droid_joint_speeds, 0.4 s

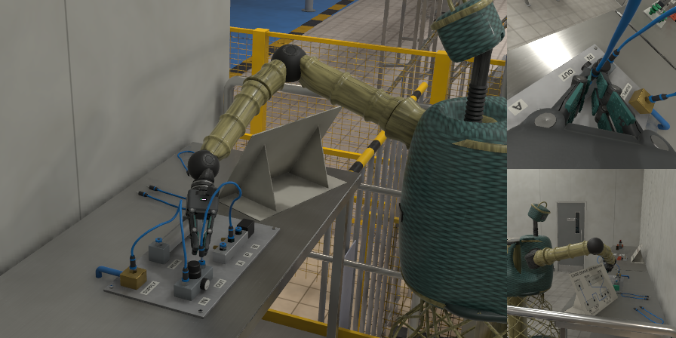R joints 111 33 57 105 -26 -29 -76, 713 80 90, -5 77 -63, 98 16 12, 13. Torso joints 638. Base. Camera 526 1764 1036, 3 -92 -40, -100 -5 3

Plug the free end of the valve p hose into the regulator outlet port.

[-0.03, 0.00, 0.00, -0.01, -0.01, 0.01, -0.02, 1.00, 0.001, 0.000, 0.000, 0.000]
